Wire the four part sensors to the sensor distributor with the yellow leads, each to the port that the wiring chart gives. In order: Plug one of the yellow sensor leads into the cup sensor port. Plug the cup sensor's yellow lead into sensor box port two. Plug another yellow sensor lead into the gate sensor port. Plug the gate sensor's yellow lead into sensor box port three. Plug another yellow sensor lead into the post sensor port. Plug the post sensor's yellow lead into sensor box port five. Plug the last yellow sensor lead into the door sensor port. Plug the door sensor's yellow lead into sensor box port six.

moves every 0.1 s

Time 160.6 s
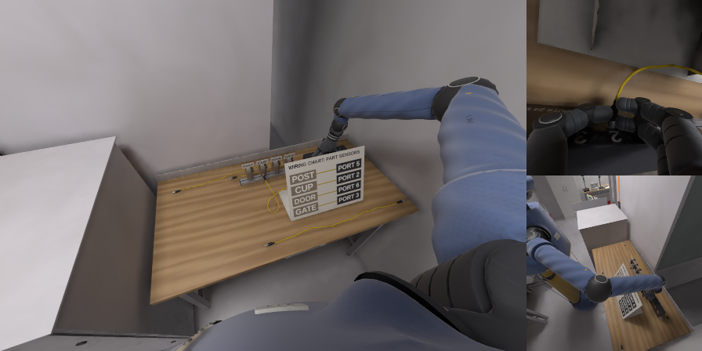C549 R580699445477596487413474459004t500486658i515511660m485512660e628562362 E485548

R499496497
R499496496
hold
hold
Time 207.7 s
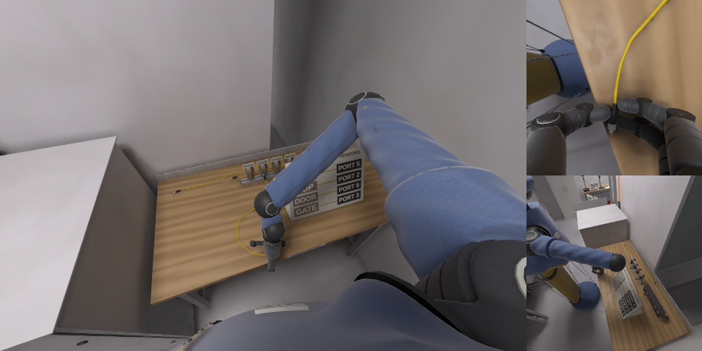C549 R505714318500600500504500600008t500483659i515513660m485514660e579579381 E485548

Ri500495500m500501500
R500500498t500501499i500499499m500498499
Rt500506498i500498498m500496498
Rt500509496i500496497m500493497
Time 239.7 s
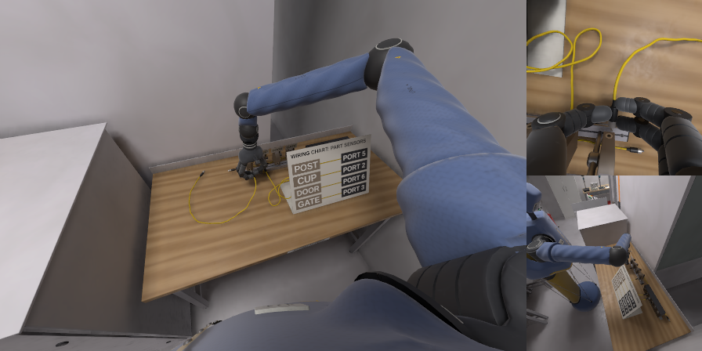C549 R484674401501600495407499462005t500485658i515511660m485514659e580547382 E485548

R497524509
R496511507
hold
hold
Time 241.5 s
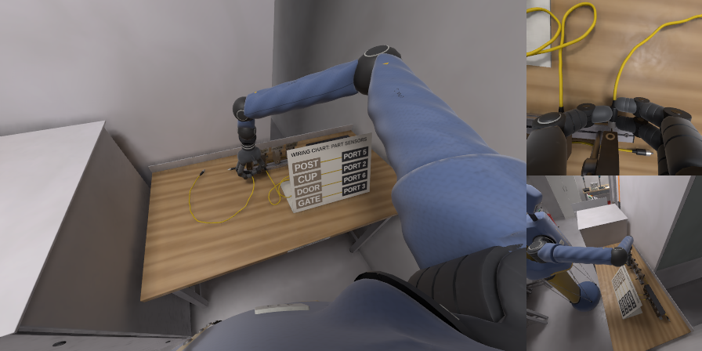C549 R481680407501600495406500467004t500485658i515510659m485513660e575550383 E485548

R498499504500501500500
R498499505
R498498504
R498498503
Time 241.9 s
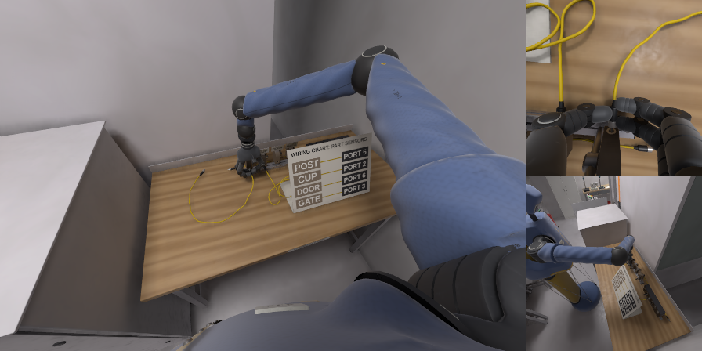C549 R481680410501600495405500468003t500485658i515510660m485512659e574551383 E485548

R498498502
hold
R499498501
hold
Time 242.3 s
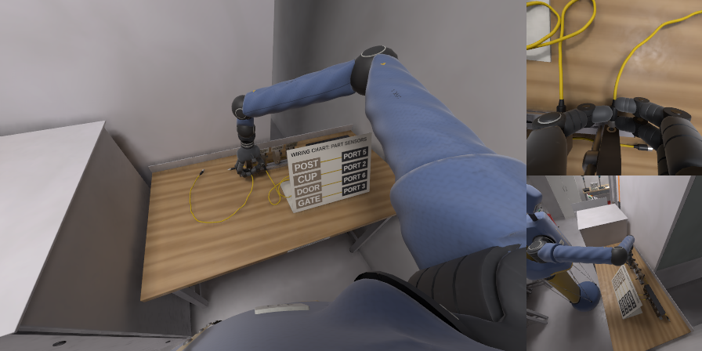C549 R480680410501600495405500468003t500485658i515510660m485512659e574551384 E485548

hold
hold
hold
hold
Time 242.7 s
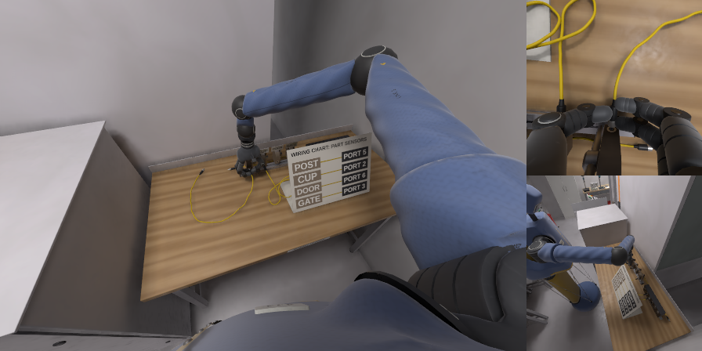C549 R480680410501600495405500468003t500485658i515510660m485512659e574551384 E485548

hold
hold
hold
hold
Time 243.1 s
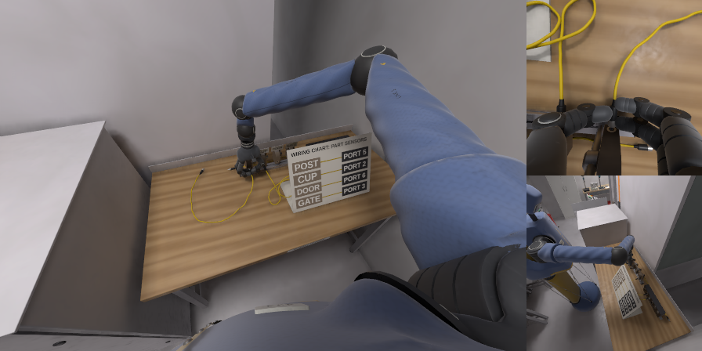C549 R480680410501600495405500468003t500485658i515510660m485512659e574551384 E485548

hold
hold
hold
hold
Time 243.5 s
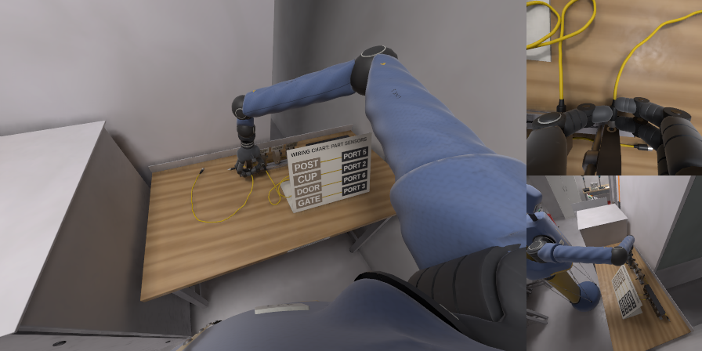C549 R480680410501600495405500468003t500485658i515510660m485512659e574551384 E485548

hold
hold
hold
R499498501
R498497502
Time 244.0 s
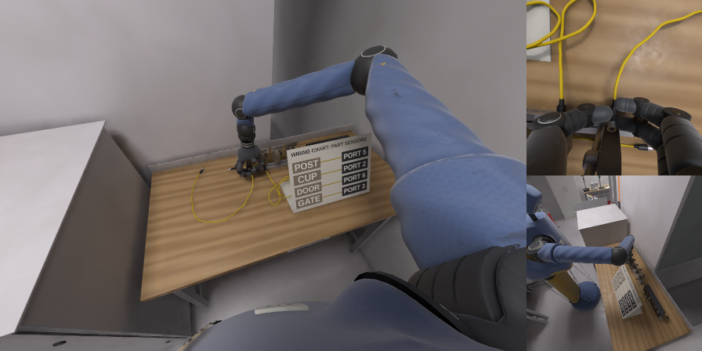C549 R480680410501600495405500468003t500485658i515510660m485512659e574551384 E485548

R498497503
R498497504
R498497504
R498497505
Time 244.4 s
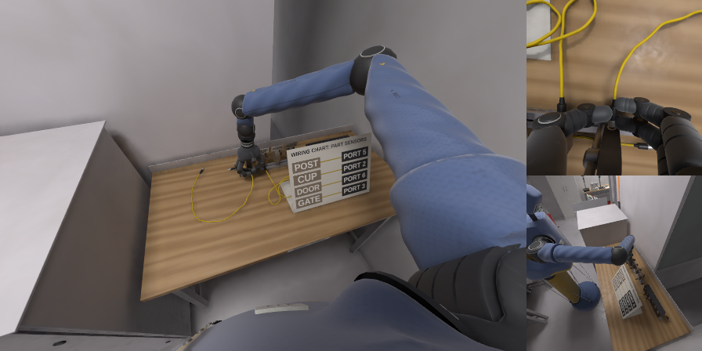C549 R480680411501600495405500467003t500485658i515510660m485512659e573551384 E485548

R497497506
R497497507
R497497506
R497497506
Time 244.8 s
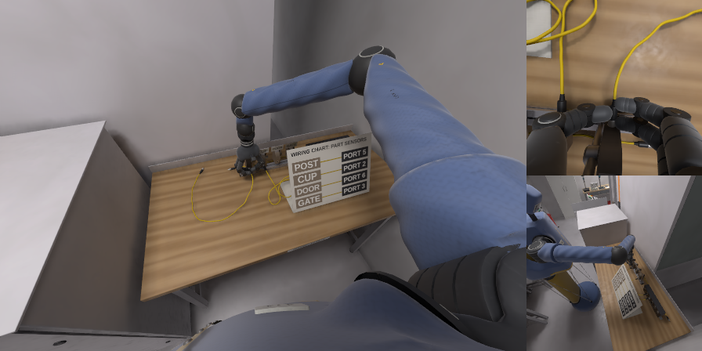C549 R480680413501600495406500467003t500485658i515510660m485512659e573551384 E485548

hold
hold
R498497504
R499497501e499497500
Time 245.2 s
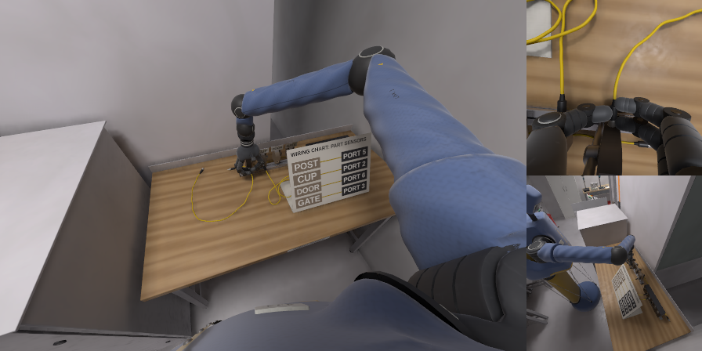C549 R480680413501600495406500467003t500485658i515510660m485512659e572551384 E485548

R500497498
R500497496
hold
hold
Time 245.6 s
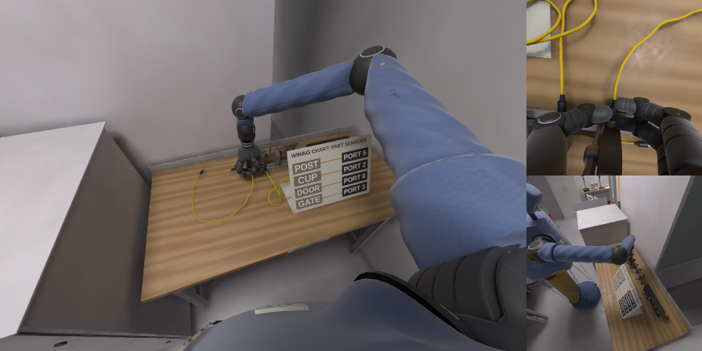C550 R480680411501600495405500467003t500485658i515510660m485512659e573551383 E485548

Rt500514492i500489494
Rt500509494i500494496m500493496
Rt500499498i500504499m500502499
Rt500493500i500510500m500508500
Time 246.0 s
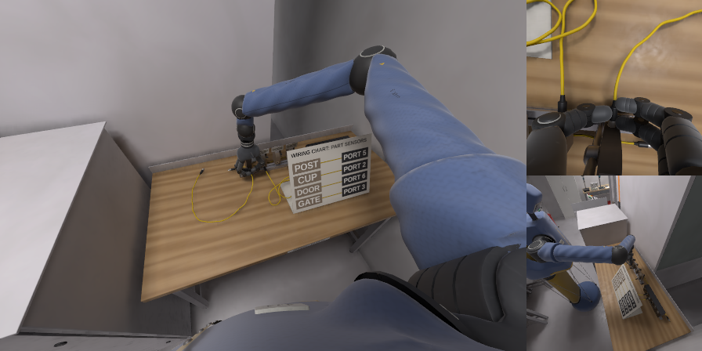C549 R480680411501600495405500467006t500485657i515512659m485514659e573551383 E485548

Rt500492501i500511501m500509501
Rt500493501
Rt500497501
R499500499t500499500i500501500m500501500
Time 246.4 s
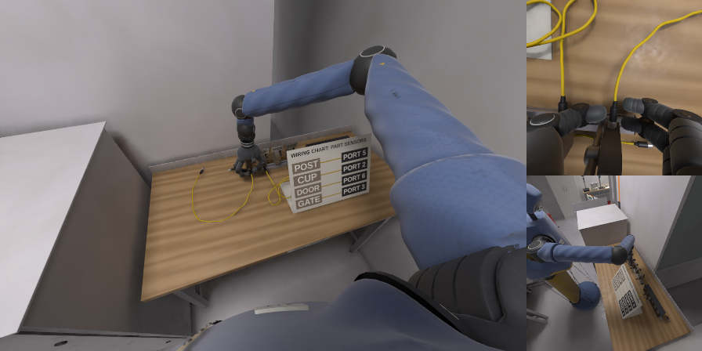C549 R480680411501600495405500468022t500477659i515521660m485521660e573551384 E485548

hold
hold
hold
hold
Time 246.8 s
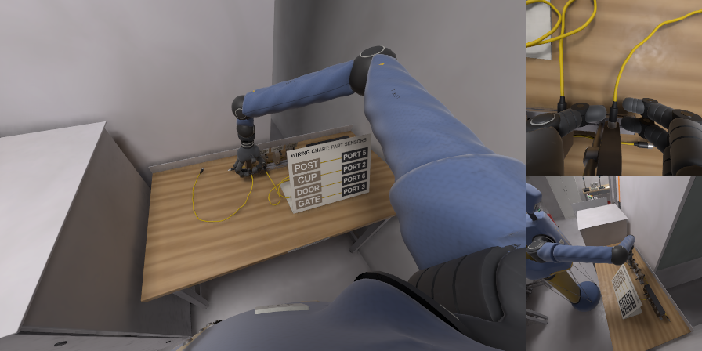C549 R480680411501600495405500468022t500477658i515521660m485521660e573551384 E485548

hold
hold
hold
hold
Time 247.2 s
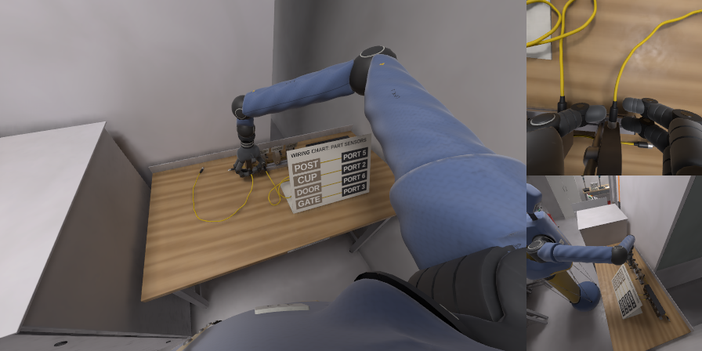C549 R480680411501600495405500468022t500477658i515521660m485521660e573551384 E485548

R500485497t500499500i500501500m500501500
R501472495
R501466492502500500500
R499468489503500501500
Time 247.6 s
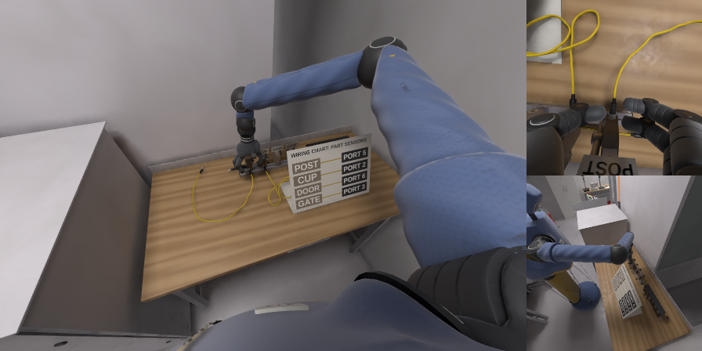C549 R481669409501600498405500468024t500476658i515522660m485522660e576546383 E485548

R493475487506502503500
R486483485510504505500
R481491485512506507500
R478495485513507509500
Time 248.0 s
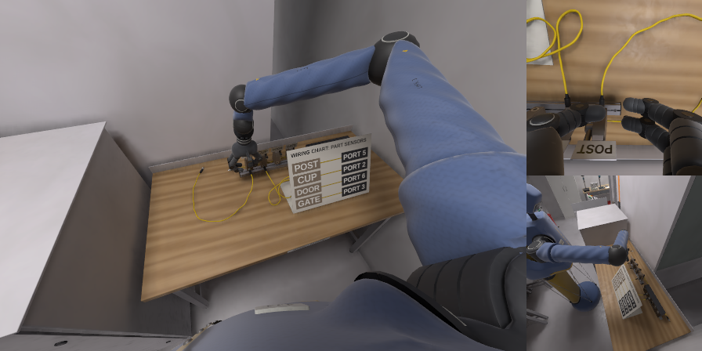C549 R474663404493599513403496474024t500476658i515522660m485522660e581543382 E485548

R476498486514507510500e505508499
R472499488514507511500e501509500
R465501491512508512500e494514502
R459501495510509511500e483515504
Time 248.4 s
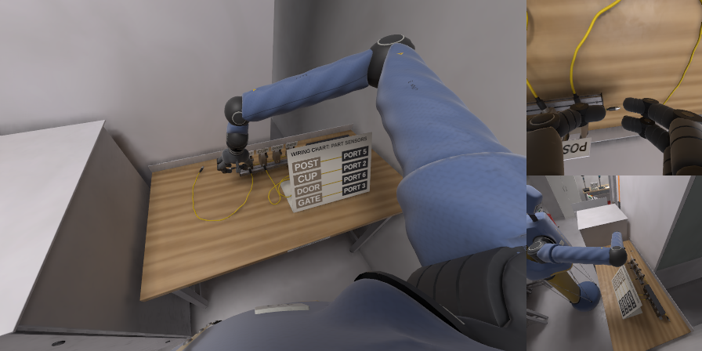C549 R460662401480592533402485484024t500476658i515522660m485522660e580545382 E485548

R455501504505509509500e472514506
R451501513499509507500
R451501520494509503500
R453500525491508499500
